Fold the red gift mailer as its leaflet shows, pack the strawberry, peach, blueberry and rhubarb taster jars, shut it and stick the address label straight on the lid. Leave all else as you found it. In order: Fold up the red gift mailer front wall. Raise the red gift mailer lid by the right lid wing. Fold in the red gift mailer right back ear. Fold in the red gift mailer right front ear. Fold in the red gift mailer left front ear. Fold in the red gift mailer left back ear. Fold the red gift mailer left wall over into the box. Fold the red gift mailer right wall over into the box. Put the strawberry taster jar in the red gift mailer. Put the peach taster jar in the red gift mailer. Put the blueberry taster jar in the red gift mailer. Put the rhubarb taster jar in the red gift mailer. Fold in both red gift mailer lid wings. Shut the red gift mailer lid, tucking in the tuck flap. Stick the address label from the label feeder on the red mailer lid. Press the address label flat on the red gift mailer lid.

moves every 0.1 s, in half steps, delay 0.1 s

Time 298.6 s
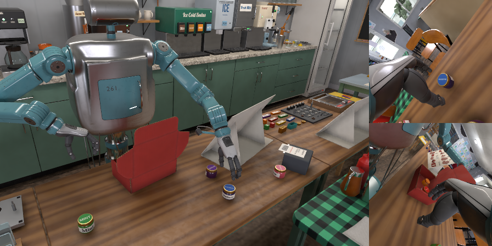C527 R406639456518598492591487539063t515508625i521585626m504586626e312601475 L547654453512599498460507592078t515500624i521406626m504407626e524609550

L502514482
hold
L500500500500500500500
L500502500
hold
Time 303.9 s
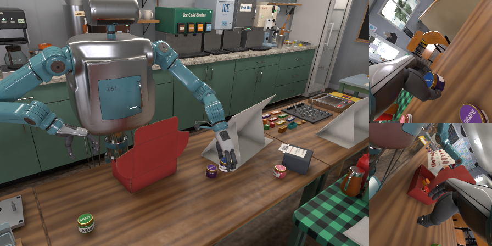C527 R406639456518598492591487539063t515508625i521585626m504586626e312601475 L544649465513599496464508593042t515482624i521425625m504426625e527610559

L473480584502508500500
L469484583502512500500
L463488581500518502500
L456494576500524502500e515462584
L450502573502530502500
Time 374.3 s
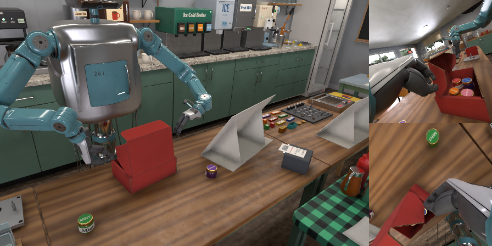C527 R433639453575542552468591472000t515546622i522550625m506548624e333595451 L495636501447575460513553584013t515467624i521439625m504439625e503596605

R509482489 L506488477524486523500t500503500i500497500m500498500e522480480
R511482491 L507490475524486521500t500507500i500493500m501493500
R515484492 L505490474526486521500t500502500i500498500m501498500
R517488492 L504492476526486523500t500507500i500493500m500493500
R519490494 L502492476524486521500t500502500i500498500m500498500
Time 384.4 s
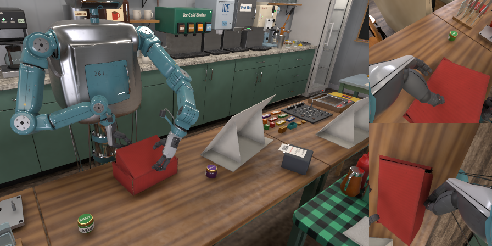C527 R444649491585550517451587489000t514547622i521550625m505548624e348617473 L473647466435568534489448584073t515497624i521409626m504409626e494588541

L505512492519468508500
L503512492519468508500
L503512492519468508500
L505512494517468508500
L502512496517470508500
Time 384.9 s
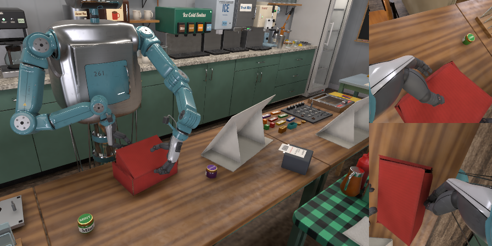C527 R444649491585550517451587490000t514547622i521550625m505548624e348617473 L474649464422558524471432568073t515497624i521409626m504409626e492588538

L496522504512480505500
L487530511506492503500
L491524511
hold
hold
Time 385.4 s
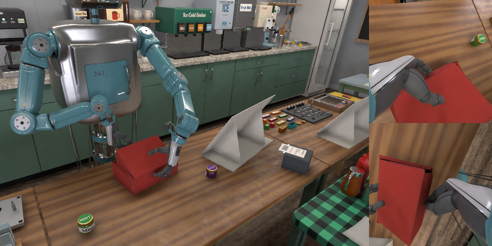C527 R444649491585550517451587490000t514547622i521550625m505548624e348617473 L472654465417553518465427559073t515497624i521409626m504409626e490591539

hold
R502496498
R504490496
R506488497 L500500500500498500500
R505488494
R505488494
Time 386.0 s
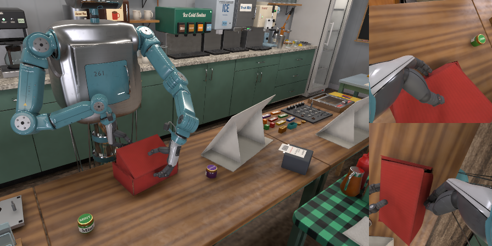C527 R445647490585550517451587490000t514547622i521550625m505548624e349616473 L472654465417554518465427559073t515497624i521409626m504409626e491591540

R505488494
R504488496
R504488496
hold
hold
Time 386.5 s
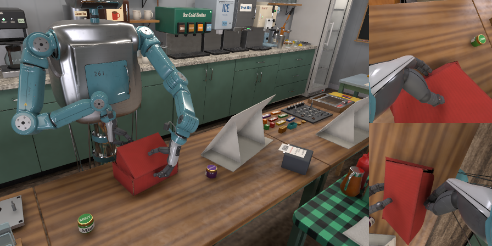C527 R445644489585550517451587489000t514547622i521550625m505548624e351616472 L472654465417554518465427558073t515497624i521409626m504409625e491591540

R502500498
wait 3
R502504498
R504506498
R504510496
R506510497
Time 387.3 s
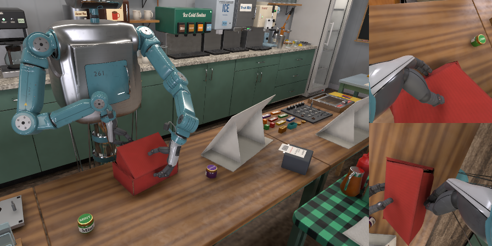C527 R446644489585550517451587490000t514547622i521549625m505548624e351616472 L472654465417554518465427558073t515497624i521409626m504409625e491591540

R506510497 Lm500501499
R504506496
R504504496
Lm500501500
R502502498
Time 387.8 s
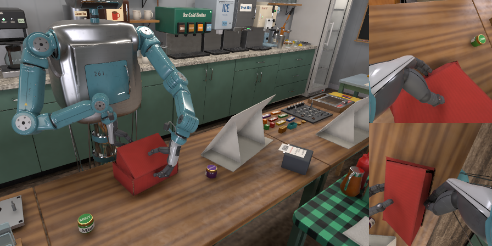C527 R447645488585550517451587489000t514547622i521549625m505548624e351616472 L472654465417554518465427558073t515497624i521409626m504409625e491591540

hold
hold
R500504500 L498502500494500497500m500501501
R500508500 L498504504489500493500
R498510502 L497504508487500491500
R498512502 L497504508485500490500e520510536
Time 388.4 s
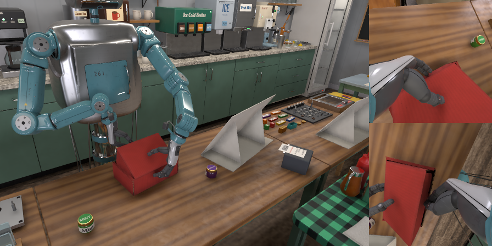C527 R446646488585550517451587489000t514547622i521549625m505548624e351616472 L472655465419556515463430561073t515497624i521409626m504409625e492593543

R498514502 L497504506487500493500
R500512500 L496504504488500495500
R500512500 L496504504490500495500
R498512500 L495504506490500495500
R498512500 L495504506492500495500
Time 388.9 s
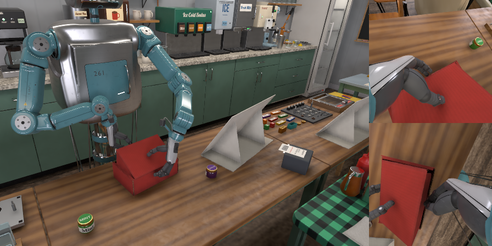C527 R446649489585550518451586490000t514547622i521550625m505548624e350616473 L472655466423563509459440569073t516498624i521409626m504410626e496595550

R498512500 L495506506492500495500
R500512500e495504510 L496506504492500495500t498500500
R500514500 L496506504492502495500t497500500m500499500
R500512500 L496506504494500495500
R500510500 L495506506494500495500
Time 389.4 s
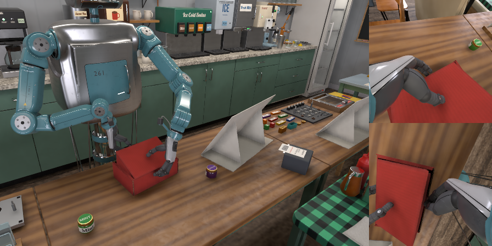C527 R445652489585550518451587490000t514547622i521550625m505548624e348617474 L471656466425566505457446573072t517497624i521409626m504409626e497596554

Lt497500500
hold
Lt496501500
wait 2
R498498502 L500506500
R493496507 L502506498t495501500
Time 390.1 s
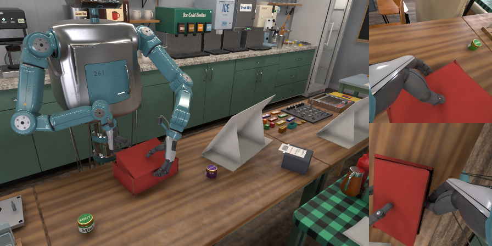C527 R445654490585550518451586490000t514547622i521550625m505548624e348617475 L471656467426568503456449574072t516497625i521409626m504409626e497597555

R491494511 L500506500498500498500t497500500i500499500
R488494515 L500504502494500497500t499495500i500502500m500502500
R486490517 L499504506492500495500t500490500i500505500m500503499
R484486516 L499504506491500493500t500486500i500508500m500504499
R482484516 L498506504491500493500t499488500i500505500m500503500
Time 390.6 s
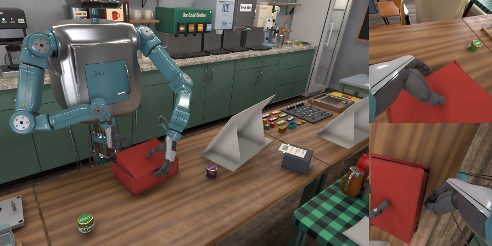C527 R443652492585550517451587489000t514547622i521550625m505548624e346617476 L471657467427569501455451575070t517497625i521411626m504410625e497597556

R484484516 L498508504491500493500t498494500i500502500m500503500
R484484516 L498508504489500493500i500503500m500504500
R488482515 L497508506489500493500i500502500
R491484513 L497508506491500493500t498499500i500501500m500502500
R495488510 L497508506490500495500t498500500
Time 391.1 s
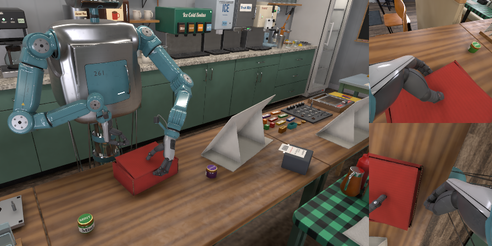C527 R439647496585550517451587489000t514547622i521550625m505548624e344617477 L471657467431573494453461579061t518490625i521415626m504413625e498599561

R497494506 L497508506490502495500i499500500
L497508506491502493500t497501500m500501500
L497508506491500493500
L497508506492500495500t497502499
L497508506494500495500i501500500
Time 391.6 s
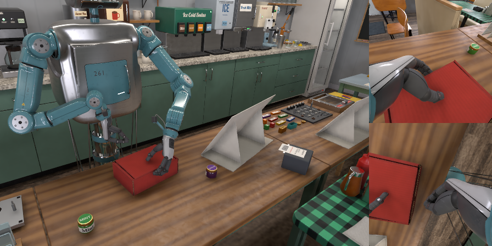C527 R438646498585550517451587490000t514547622i521550625m505548624e344617477 L470658468435575488451471582061t518490625i521414626m504413625e498601565

L500508504496500496500
L500508504
hold
L500506502500500500500
hold
hold
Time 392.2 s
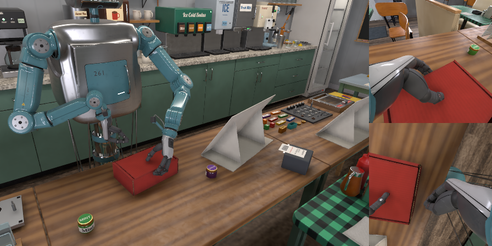C527 R438646498585550517451587490000t514547622i521550625m505548624e344617477 L470659468437576485450475583063t518491624i522413626m504413625e498602566

L504488500
L510468497
L513452495t499503500i500499500m500499500e522478500
L512450499t500506500i500496500m500495500
L510452503
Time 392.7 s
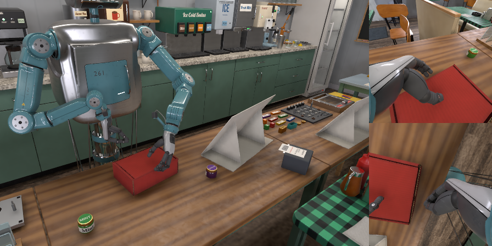C527 R438646498585550517451587490000t514547622i521550625m505548624e344617477 L472652468437576485450475583065t515493624i522413626m504413625e500600567

L507452507
L507452509
L507452511
L507450509
L507452509
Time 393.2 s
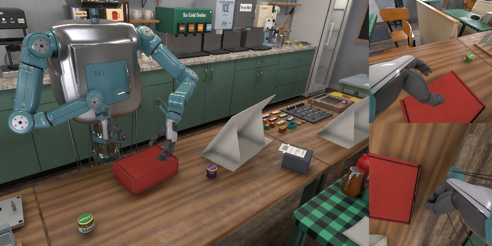C527 R438646498585550517451587490000t514547622i521550625m505548624e344617477 L474639470437576485450475583073t515497624i522409626m504409625e505595569

L506470505
hold
hold
hold
R500498500 L500498500
R500492500e500492498 L500494498e498496500
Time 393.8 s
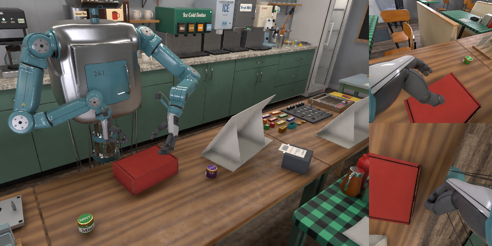C527 R438646498585550517451587490000t514547622i521550625m505548624e344617477 L475634470437576485450475583073t515497624i522409626m504409625e507593570

R500484500e500482496 L500486498e494490499
R498476500e499472494 L500478498e490484501
R498470500e499466494 L500472500e490478503
R500464500e500458496 L500464500e490470503
R500456500e500454496 L500456500e490464503
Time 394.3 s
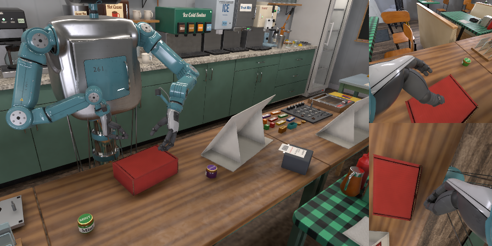C527 R438640498585550517451587490000t514547622i521550625m505548624e344612476 L475629470437576485450475583073t515497624i522409626m504409625e505589570

R500450500e503452494 L500448500e490460501
R500446500e503452494 L500446500e492460501
R500450500e502452496 L500450500e492460501
R500454500e500454498 L500456500e492460501
R500458500e498454498 L500458500e494460501
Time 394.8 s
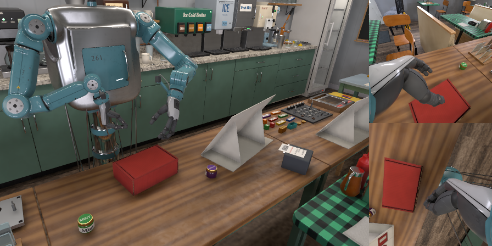C527 R438627498585550517451587490000t514547622i521550625m505548624e344600475 L475615470437576485450475583073t515497624i522409626m504409625e503579570

R500458500e500454498 L500458500e494460501
R500458500e500454498 L500456500e494460501
R500458500e498454498 L500458500e494460501
R500458500e500454498 L500458500e494460501
R500458500e498454498 L498458500e494460501
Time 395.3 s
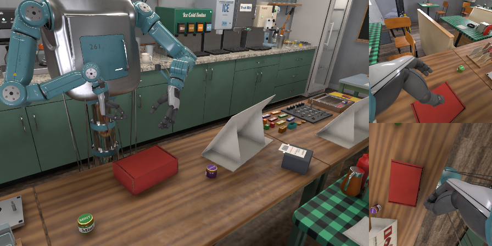C527 R438616498585550517451587490000t514547622i521550625m505548624e344588474 L475604470437576485450475583073t515497624i522409626m504409625e501569570

R500456500e500454498 L500456500e494458501
R500456500e498454498 L500458500e496458502
R500458500e498454500 L500460500e496460502
R500456500e500454498 L500458500e494460501
R500456500e500454498 L500456500e496460502
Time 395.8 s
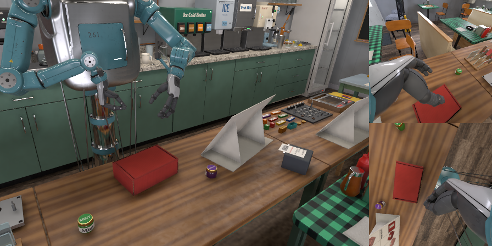C527 R438605498585550517451587490000t514547622i521550625m505548624e344576474 L475593470437576485450475583073t515497624i522409626m504409625e500558570

R500458500e500456498 L500458500e496460502
R500458500e500456498 L500456500e496460500
R500458500e500456498 L500458500e496460500
R500458500e500456500 L500460500e496460500
R500458500e500456500 L500458500e496460500
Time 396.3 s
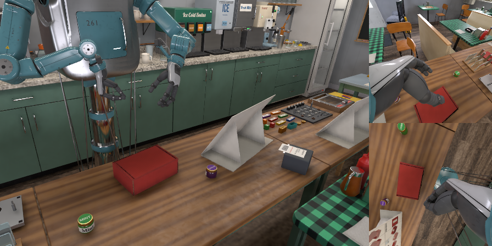C527 R438593498585550517451587489000t514547622i521550625m505548624e344564473 L475582470437576486450475583073t515497624i522409626m504409625e499547570

R500456500e500456498 L500454498e496460500
R500458500e500456498 L500458500e496462500
R500460500e500456498 L500460500e496462502
R500460500e500456498 L500460500e496462502
R500458500e500456498 L500458500e496462500
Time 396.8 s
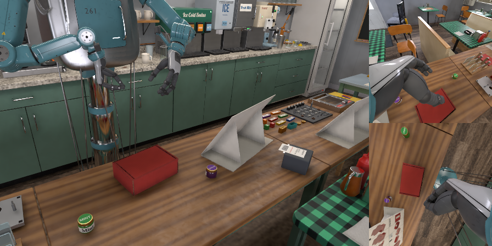C527 R438582498585550517451587490000t514547622i521550625m505548624e344553473 L475571470437576485450475583073t515497624i522409626m504409625e497537570

R500458500e500456498 L500460500e496462502
R500456500e500456498 L500456500e496460500
R500456500e500456498 L500456500e496460500
R500458500e500456498 L500456500e496462500
R500460500e500456498 L500460500e494464499
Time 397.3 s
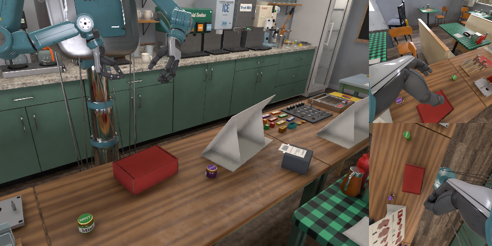C527 R438571498585550517451587490000t514547622i521550625m505548624e345542472 L475560470437576485450475583073t515497624i522409626m504409625e496527570

R500462500e500456498 L500462500e494464499
R500468500e498456500 L500468500e492466501
R500476500e498464500 L500474500e492472501
R500482500 L500484500
Re500488498 L500492500e496494500
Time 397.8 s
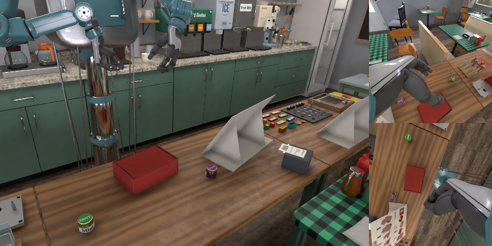C527 R438563498585550517451587490000t514547622i521550625m505548624e344531472 L475551470437576485450475583073t515497624i522409626m504409625e495518570

hold
hold
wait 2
R500498500
L503508508500502498500
L511528525505508492500
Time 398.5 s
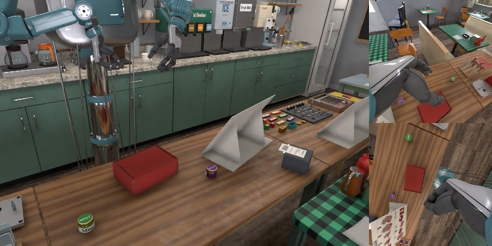C527 R438562498585550517451587490000t514547622i521550625m505548624e344529472 L475551470437576485450475583073t515497624i522409626m504409625e494517570

L523554553510514485500
L534578582516520478500
L542600615521528474500
L551616648527536473500e526484581
L557622683533544471500
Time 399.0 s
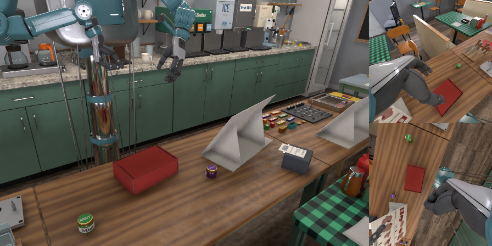C527 R438562498585550517451587490000t514547622i521550625m505548624e344529472 L482567487448585502459473587073t515497624i522409626m504409625e497517580

L562618714539550472500e526466599
L559608743542554478500
L557590767546556485500e519448607
L553566783547558491500
L550536787547558495500
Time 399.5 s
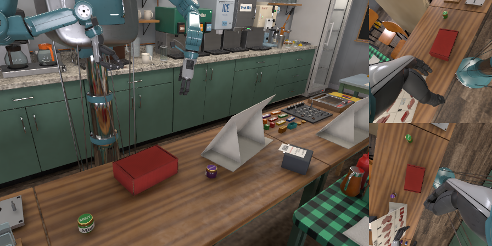C527 R438562498585550517451587490000t514547622i521550625m505548624e344529472 L499596546479585549490449585073t515497624i522409626m504409625e503508607

L549510779542560498500e503422587
L553490759538560500500
L558474731532558499500
L556464697528556501500
L550458660522550500500
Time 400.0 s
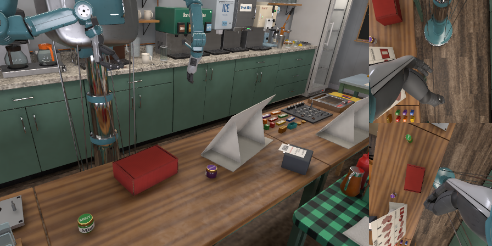C527 R438562498585550517451587490000t514547622i521550625m505548624e344529472 L515597617516562577527423557073t515497624i522409626m504409625e503489629

L537460623518540502500
L525468585514528503500
L515480548510516503500
L506490519
L502498504502502500500
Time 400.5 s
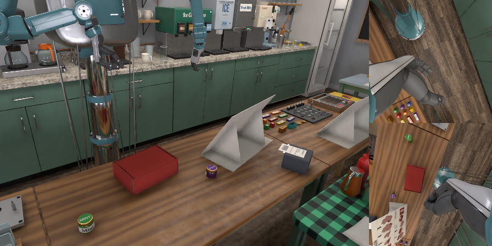C527 R438562498585550517451587490000t514547622i521550625m505548624e344529472 L525588646540552576543417534073t515497624i522409626m504409625e502477635

hold
hold
hold
B499502498
B498505492
B496510484
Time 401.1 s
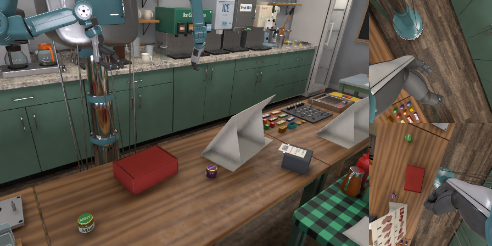C527 R437562498585550517451587490000t514547622i521550625m505548624e344529472 L526588646541551576544416533073t515497624i522409626m504409625e503477635

B494515475
B492521467
B490526460
B489531453
B487535445
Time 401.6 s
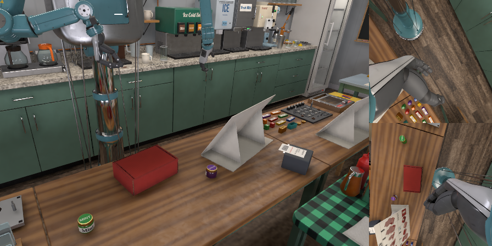C527 R436562503586550507450587496000t514547622i521550625m505548624e341529486 L541588640549551571547416527073t515497624i522409626m504409625e515477633

B486538439
B485542434
L500500500 B485545429
B484548425
B483550422
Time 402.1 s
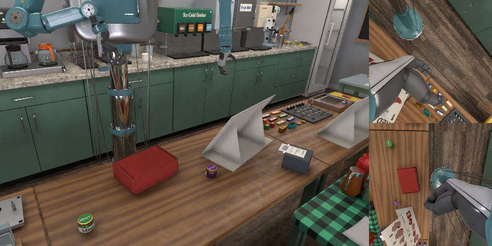C527 R435562515585550486451587508000t514547622i521550625m505548624e339529520 L571588622565551556553416515073t515497624i522409626m504409625e543477621

B483551420
B483552418
B482553418
B482552418
B483551419
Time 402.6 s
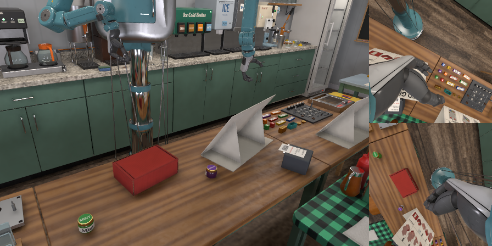C527 R439562529577550460455587523000t514547622i521550625m505548624e348529563 L600588589579551534555416498073t515497624i522409626m504409625e573477598

B484550421
B484549425
B484546429
B485542433
B486539438
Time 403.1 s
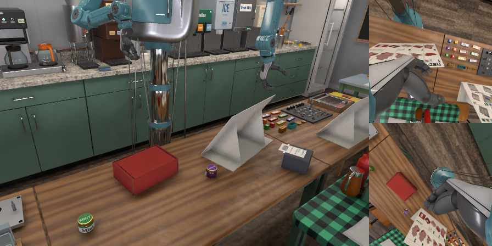C527 R446562540562550440464587534000t514547622i521550625m505548624e369529599 L618588552585551510552416483073t515497624i522409626m504409625e594477567

B487535444
B489531451
B490526458
B492522466
B493517474
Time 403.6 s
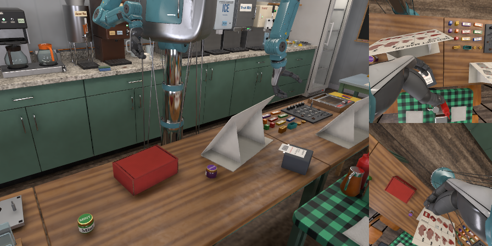C527 R452562546550550429471587541000t514547622i521550625m505548624e389529620 L623588525586551494548416473073t515497624i522409626m504409625e603477543

B495511482
B498505490
hold
hold
hold
